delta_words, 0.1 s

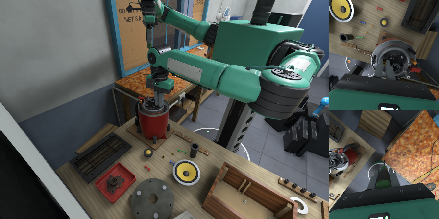R -78 201 876, 0 100 0, -22 0 97, 29. L -11 384 549, 0 100 0, -87 0 49, 9. Base. Camera 602, 2 61 79, 100 -4 0

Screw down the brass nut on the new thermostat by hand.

R right 0 close 29 L right 1 tipaway 0 open 14 B500500500
